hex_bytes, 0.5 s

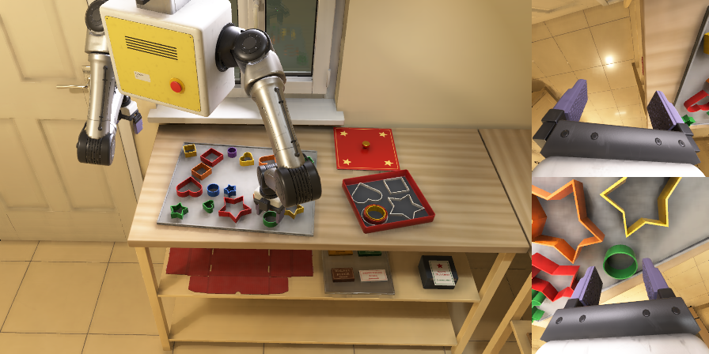R 17 1268 1158, 0 100 0, 86 0 -51, 64. L -513 1171 1507, 0 100 0, 92 0 -40, 94. Base. Camera 1319, 0 69 72, 100 0 0

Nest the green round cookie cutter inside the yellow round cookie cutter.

80B8058A980080080052B800800800800800800000800800800
